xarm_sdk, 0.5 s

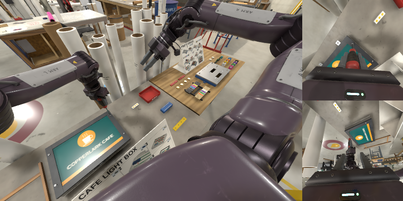R 511 -249 1309, 16 69 -71, -97 23 0, 47. L 601 5 1089, 0 0 -100, -68 -73 0, 29. Base. Head -32 50. Camera 123 -44 1577, 54 -34 -77, -53 -85 0
right.set_servo_cartesian([511.3, -248.6, 1309.5, 179.9, 45.1, -103.4])
right.set_gripper_position(360)
left.set_servo_cartesian([601.5, 4.5, 1089.4, -179.8, -0.1, -42.8])
left.set_gripper_position(224)
base.move(0.0, 0.0, 0.0)
head.move(-31.9, 50.4)

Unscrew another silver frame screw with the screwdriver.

right.set_servo_cartesian([510.8, -248.1, 1309.7, 179.9, 45.2, -103.4])
left.set_servo_cartesian([602.8, 4.9, 1090.0, -180.2, 0.0, 15.4])
left.set_gripper_position(2)
base.move(-0.2, 0.0, 0.0)
